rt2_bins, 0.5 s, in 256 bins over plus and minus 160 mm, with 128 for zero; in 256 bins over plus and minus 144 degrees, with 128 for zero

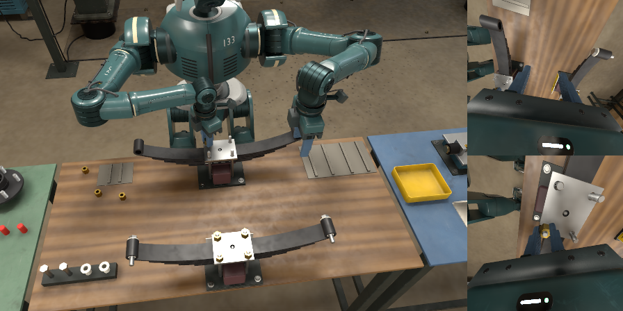R 291 -29 142, 0 0 -100, 88 47 0, 18. L 481 210 312, 0 0 -100, 100 1 0, 57. Base. Camera 1069 -47 1004, -63 9 -77, 12 99 1

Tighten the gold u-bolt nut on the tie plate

0 128 128 128 128 128 128 185 128 128 128 128 128 128 123 128 128 128
